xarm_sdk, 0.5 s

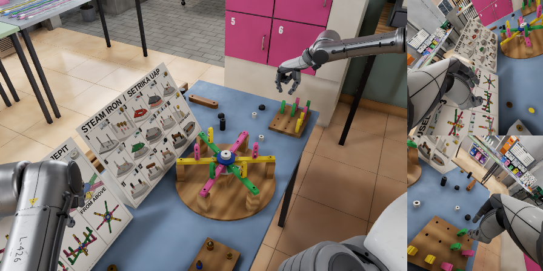R 779 -287 124, -1 0 -100, 83 55 -1, 10, tips 16 32 134, 17 69 136, 7 47 80, -11 43 71. L 484 532 244, 0 0 -100, -92 40 0, 32, tips 15 -27 134, 25 -75 135, 7 -75 135, -11 -44 71. Base. Camera -8 464 804, 68 -34 -66, -46 -89 -2
right.set_servo_cartesian([778.7, -287.4, 123.6, -179.5, -0.2, 123.5])
right.set_gripper_position(80)
right.move_thumb(15.6, 32.2, 134.0)
right.move_index(16.6, 69.3, 135.6)
right.move_middle(6.9, 47.1, 79.9)
right.move_ring(-10.8, 43.3, 71.3)
left.set_servo_cartesian([484.0, 532.2, 244.1, -179.9, 0.0, -113.6])
left.set_gripper_position(264)
left.move_thumb(14.6, -26.5, 134.2)
left.move_index(25.3, -74.8, 135.1)
left.move_middle(6.7, -75.2, 135.4)
left.move_ring(-10.8, -43.6, 71.4)
base.move(0.0, 0.0, 0.0)

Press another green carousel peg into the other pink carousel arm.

right.set_servo_cartesian([777.8, -287.2, 81.7, -179.7, 0.1, 123.5])
right.set_gripper_position(77)
right.move_thumb(15.4, 32.4, 134.0)
right.move_index(16.5, 69.1, 135.6)
right.move_middle(6.9, 47.2, 80.1)
right.move_ring(-10.8, 43.2, 71.7)
left.set_servo_cartesian([483.8, 532.2, 243.9, -179.8, 0.1, -113.6])
left.set_gripper_position(263)
left.move_thumb(14.4, -25.8, 134.2)
left.move_index(25.3, -74.0, 135.1)
left.move_middle(6.7, -75.6, 135.4)
left.move_ring(-10.8, -43.6, 71.5)
base.move(-0.1, 0.2, 0.0)
